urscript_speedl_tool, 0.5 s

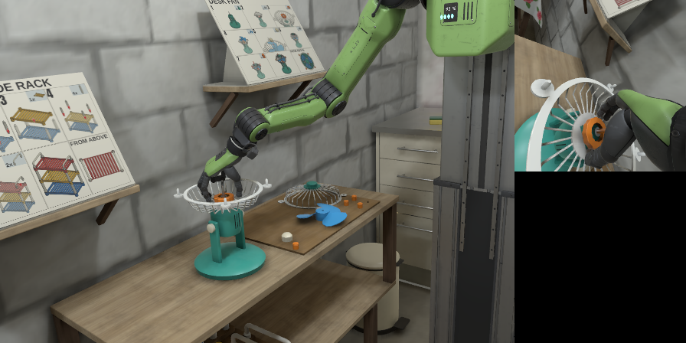R -123 403 1207, 5 96 29, -100 4 5, 68, tips 15 5 125, 23 89 126, 6 89 125, -10 40 66. Base. Camera 613, -2 27 96, 100 7 0

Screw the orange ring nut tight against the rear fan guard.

speedl(in_tool([-0.001, 0.001, 0.000, 0.00, -0.01, -0.01]), a=5)
rq_move(73)
set_thumb([0.000, 0.000, 0.000])
set_index([0.000, 0.000, 0.000])
set_middle([0.000, 0.000, 0.000])
set_ring([0.000, 0.000, 0.000])
set_base([0.000, 0.000, 0.000])
